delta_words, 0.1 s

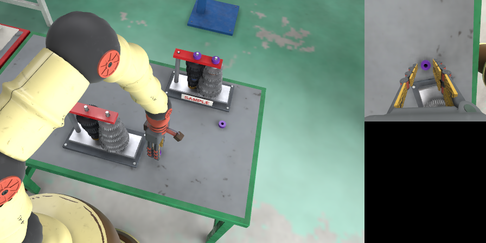R -24 969 479, -1 100 -1, -41 -1 -91, 46. Base. Camera 1007, 6 85 53, 100 -7 0

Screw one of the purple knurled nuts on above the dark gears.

R down 12 tipaway 0 B500500500
